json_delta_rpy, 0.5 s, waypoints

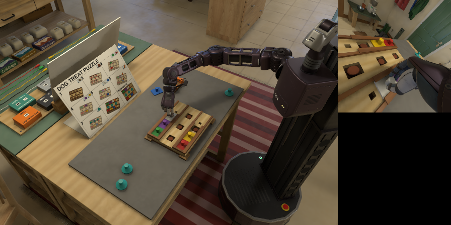R 576 -154 71, -3 5 -100, 35 94 3, 15, tips 13 24 105, 21 51 106, 5 52 105, -9 36 47, -18 35 43. Base. Camera 783 797 1120, -14 -67 -73, -98 20 0

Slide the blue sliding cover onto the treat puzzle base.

{"arm": {"position": {"x": 4.7, "y": -36.8, "z": 20.2}, "rotation": {"roll": -0.9, "pitch": -0.2, "yaw": -8.4}, "grip": 0.43, "thumb": {"thumb_x": -0.1, "thumb_y": -7.6, "thumb_z": -0.5}, "index": {"index_x": -0.9, "index_y": 12.3, "index_z": -1.1}, "middle": {"middle_x": 0.5, "middle_y": 11.3, "middle_z": 0.0}, "ring": {"ring_x": 0.1, "ring_y": -2.5, "ring_z": 5.1}, "little": {"little_x": 0.4, "little_y": -1.6, "little_z": 5.4}}}
